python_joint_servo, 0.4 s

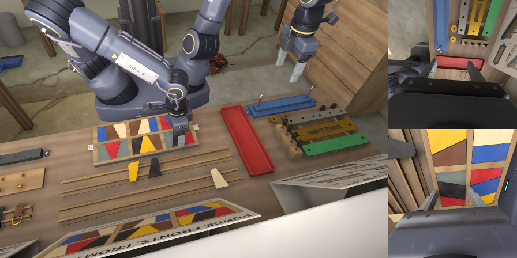R joints -25 45 22 109 -40 51 -16, 341 49 20, 0 0 -100, -100 -1 0, 75. L joints 17 -4 1 96 -19 82 -105, 339 391 232, 0 0 -100, 100 0 0, 75. Torso joints 380. Camera 847 -46 674, -61 18 -77, 26 97 2
right.servo_j([-0.438, 0.784, 0.390, 1.895, -0.693, 0.893, -0.274])
right.gripper.move(0.075)
left.servo_j([0.302, -0.065, 0.013, 1.675, -0.337, 1.436, -1.832])
left.gripper.move(0.075)
torso.move(0.380)

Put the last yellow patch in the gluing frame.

right.servo_j([-0.415, 0.737, 0.399, 1.933, -0.679, 0.898, -0.294])
right.gripper.move(0.035)
